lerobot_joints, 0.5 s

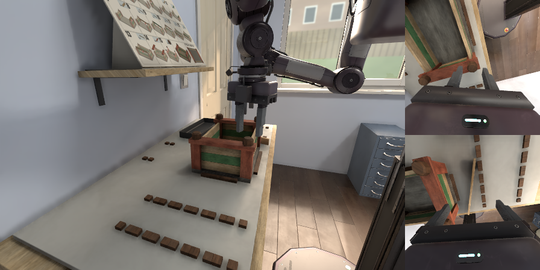R joints 3 -8 -14 105 -20 -111 33, 436 -80 153, 0 0 -100, 0 -100 0, 110. L joints 82 61 -104 122 -74 -14 42, 356 232 166, -1 0 -100, -95 30 0, 46. Torso joints 942. Camera 251 702 323, 43 -83 -34, -89 -45 -3
{"right_j1.pos": 3.2, "right_j2.pos": -8.0, "right_j3.pos": -13.9, "right_j4.pos": 104.7, "right_j5.pos": -20.1, "right_j6.pos": -110.8, "right_j7.pos": 33.3, "right_grip.pos": 100, "left_j1.pos": 82.3, "left_j2.pos": 61.1, "left_j3.pos": -103.9, "left_j4.pos": 122.4, "left_j5.pos": -74.2, "left_j6.pos": -13.8, "left_j7.pos": 42.4, "left_grip.pos": 42, "t1.pos": 942.0}

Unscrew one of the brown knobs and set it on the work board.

{"right_j1.pos": 3.2, "right_j2.pos": -8.0, "right_j3.pos": -13.9, "right_j4.pos": 104.7, "right_j5.pos": -20.1, "right_j6.pos": -110.9, "right_j7.pos": 33.3, "right_grip.pos": 100, "left_j1.pos": 81.1, "left_j2.pos": 60.5, "left_j3.pos": -104.4, "left_j4.pos": 121.4, "left_j5.pos": -73.0, "left_j6.pos": -15.1, "left_j7.pos": 41.7, "left_grip.pos": 38, "t1.pos": 942.0}
